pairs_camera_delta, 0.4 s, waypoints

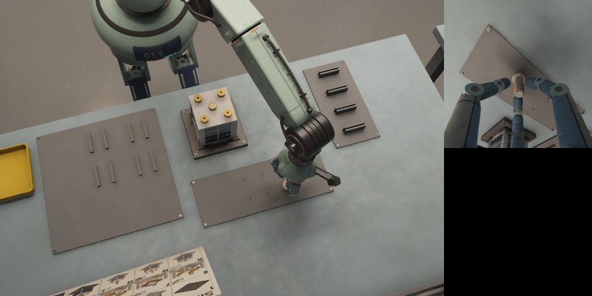R 172 76 1150, -1 41 91, -89 42 -19, 31, tips 0 -24 146, 21 12 147, -21 12 146. Base. Camera 1136, 0 -41 -91

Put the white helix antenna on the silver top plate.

position x=-2 y=+11 z=+23 rotation rx=+0.0 ry=+0.1 rz=+0.0 grip=+1 thumb thumb_x=+0 thumb_y=+0 thumb_z=+0 index index_x=+0 index_y=+0 index_z=+0 middle middle_x=+0 middle_y=+0 middle_z=+0 | base forward=+0 left=+0 turn_left=+0.0
